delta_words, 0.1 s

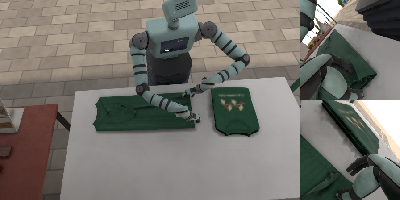R 241 1259 554, -3 100 1, 100 3 4, 45, tips 13 11 105, 18 68 106, 3 68 106. L 231 1258 744, -6 100 1, 100 6 3, 44, tips 12 -11 104, 17 -67 105, 4 -68 105. Base. Camera 1284, -3 87 50, 100 4 0

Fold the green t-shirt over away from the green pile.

R down 3 near 1 tipaway 0 open 1t500500500i500500500m500500500 L down 2 tipaway 0 open 1t500500500i500500500m500500500 B500500500
